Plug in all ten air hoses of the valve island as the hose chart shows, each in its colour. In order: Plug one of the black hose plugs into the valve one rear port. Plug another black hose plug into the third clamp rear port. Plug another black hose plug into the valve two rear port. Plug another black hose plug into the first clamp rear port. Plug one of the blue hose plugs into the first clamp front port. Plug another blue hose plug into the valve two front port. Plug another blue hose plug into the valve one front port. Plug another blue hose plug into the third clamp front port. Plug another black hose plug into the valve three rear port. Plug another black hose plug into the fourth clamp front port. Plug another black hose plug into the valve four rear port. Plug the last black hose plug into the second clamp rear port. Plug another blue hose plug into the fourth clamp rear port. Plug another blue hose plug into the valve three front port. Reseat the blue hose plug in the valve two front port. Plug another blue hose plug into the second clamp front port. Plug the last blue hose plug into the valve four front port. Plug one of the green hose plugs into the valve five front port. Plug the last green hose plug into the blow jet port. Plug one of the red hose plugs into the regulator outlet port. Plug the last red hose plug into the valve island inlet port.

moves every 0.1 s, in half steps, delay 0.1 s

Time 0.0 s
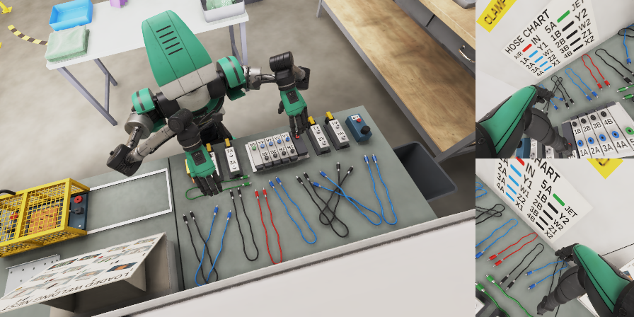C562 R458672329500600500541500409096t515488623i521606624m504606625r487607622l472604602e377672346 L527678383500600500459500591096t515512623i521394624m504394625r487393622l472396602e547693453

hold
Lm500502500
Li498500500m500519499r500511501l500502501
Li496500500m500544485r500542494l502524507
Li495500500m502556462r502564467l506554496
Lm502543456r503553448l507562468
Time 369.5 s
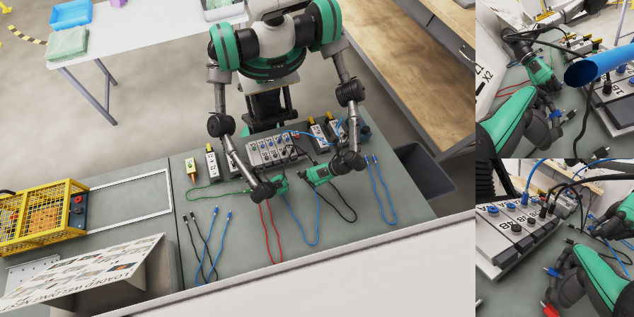C562 R515744346489597522589499546010t517529606i518564607m506543574r490540565l479539559e460692393 L550728350490595528594500535003t518466606i518442608m507455563r490457556l478459551e596688423

R500508500t500499501
R500506500
R500504500
hold
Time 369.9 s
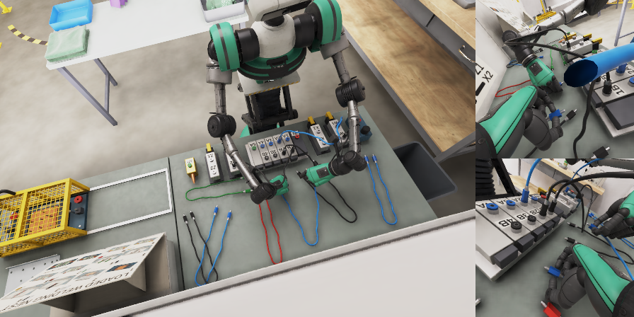C562 R515745346489597522589499546011t517528607i517566608m506543574r490540566l479539559e461692393 L550728350490595528594500535003t518466606i518442608m507455563r490457556l478459551e596688423

R498500501
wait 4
Rt500505500i500496500
Ri500495500
hold
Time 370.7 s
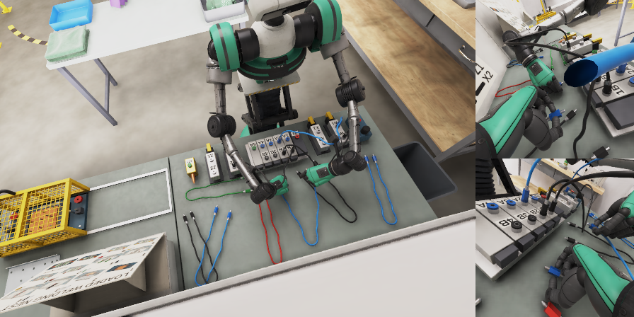C562 R515745346489597522589499546007t517531607i518563608m506543574r490540566l479539559e461692393 L550728350490595528594500535003t518466606i518442608m507455563r490457556l478459551e596688423

Ri500495500
Rt500501500i501495500
Ri500499500
Rt501503497i501496497m500500499r500500499
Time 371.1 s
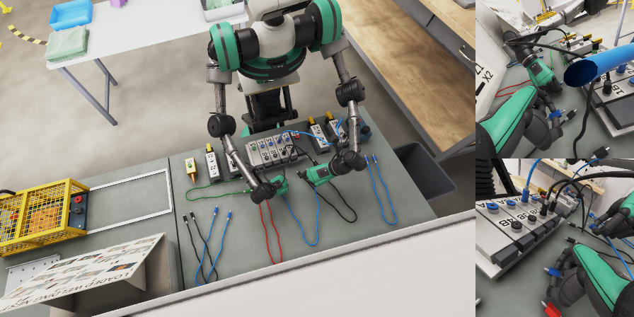C562 R515745346489597522589499546004t517533607i518560609m506543574r490540566l479539559e461692393 L550728350490595528594500535003t518466606i518442608m507455563r490457556l478459551e596688423

Rt501505496i501495496m500500497r500500497l500501498
Rt500501498i500497498
Rt500503499i500496499m500500497
Rr500501499l501500498
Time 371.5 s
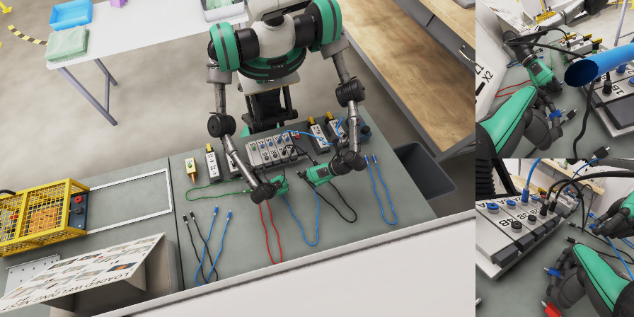C562 R515745346489597522589499546002t518533605i518559607m506543571r490540563l478540557e461692393 L550728350490595528594500535003t518466606i518442608m507455563r490457556l478459551e596688423

Rt500504499i501495499m500500498r500501499
Rt500505498i501494498r500501498
Rt500506497i501493497m500500498
Lt499493498i502510494
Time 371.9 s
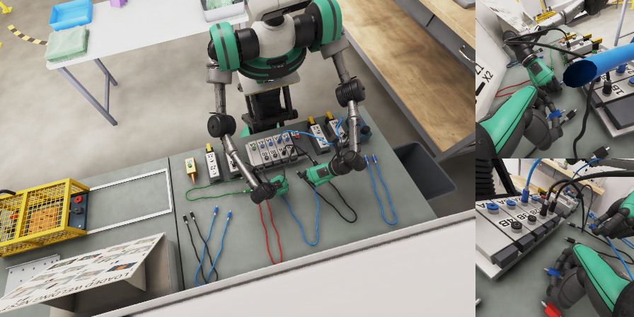C562 R515745346489597522589499546002t518534606i518558608m506543569r490541561l479539556e461692393 L550728350490595528594500535003t518466606i518442608m507455563r490457556l478459551e596688423

Rt500508496i501492496r500500499l500501499
R500498500
R500494500t501509496i502491496m500501499r500500499l500501499
R499490498
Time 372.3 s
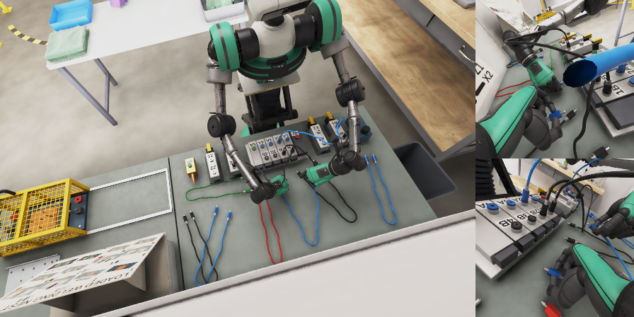C562 R515745346489597522589499546002t518534606i518558608m506544568r490541561l479540555e461692393 L550728350490595528594500535003t517467607i518443608m507455563r490457556l478459551e596688423

R499486498t501510495i502490494m500500498r500501498l500500499
R498484497t501511495i502488494m500500499
R497482495
R497486495t500512494i502487493m500500499l500500499
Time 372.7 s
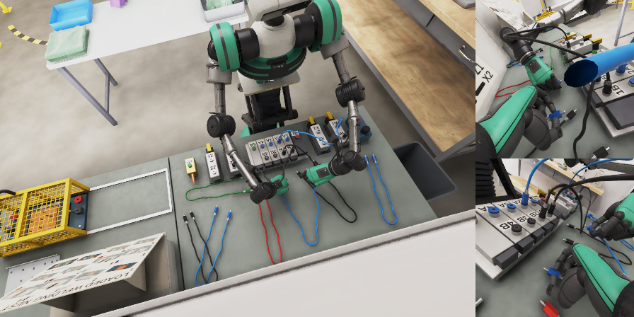C562 R515742345489597522589499546002t518534606i520558609m506544567r490542559l479540554e460691392 L550728350490595528594500535003t517467607i518443608m507455563r490457556l478459551e596688423

Rm500500498r500500499
Rt500509496i500491494m500500497r499501498l500501498
Rt500508496r499501498
Rm500501498r500501498l500501498
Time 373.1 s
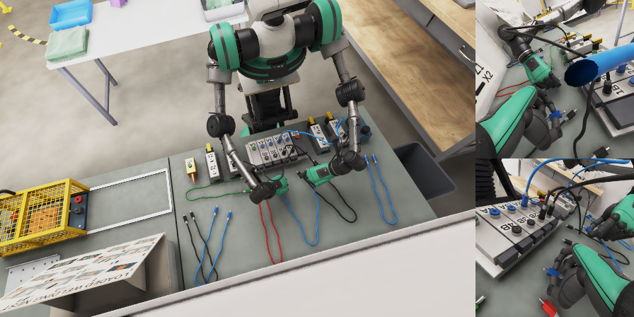C562 R514741345489597522589499546002t517534606i519558609m506544564r490543557l478541552e460691392 L550728350490595528594500535003t517467607i518443608m507455563r490457556l478459551e596688423

Ri501492495
hold
R497494499 L500498500
R490482492 L499494498
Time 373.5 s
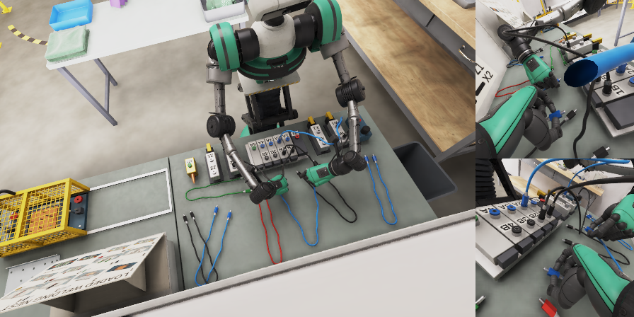C562 R514741345489597522589499546002t517534606i518558609m506545563r490543556l478542551e460691392 L550728350490595528594500535003t517467607i518443608m507455563r490457556l478459551e596688423

R478466486 L498488497498502501500t501492496i502509494
R462452477497502499500 L498482497
R450448474494506499500 L497478495
R442450469491512497500 L497476495
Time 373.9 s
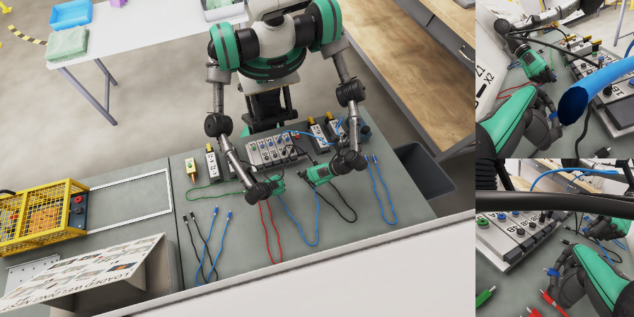C562 R508733341490597520589500545002t517534606i518558609m506545563r490543556l478542551e456688391 L550725349489596528594501534003t517467607i519443608m507455563r490457556l478459551e596687422

R436458471488516496500e441490507 L497476495
R433460471487518495500 L497478495500502500500
R433460471488516496500 L497478495
R433460471493508497500t502508497 L497478495
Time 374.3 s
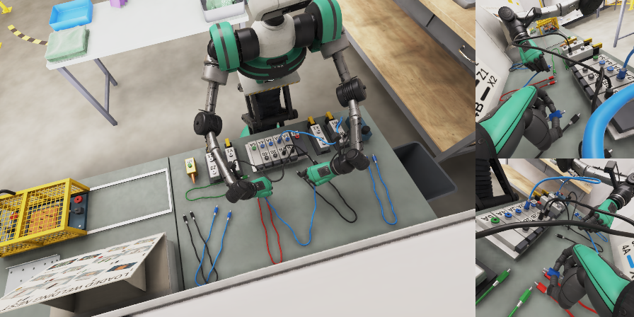C562 R495724334495599512594500535002t517534606i518558609m506545563r490543556l478542551e445687392 L549721348490596528594501533003t517467607i519443608m507455563r490457556l478459551e595684421

R437460473 L498478494
R445464477 L499482496
R456470482 L499486496500502500500
R468478488 L499488498
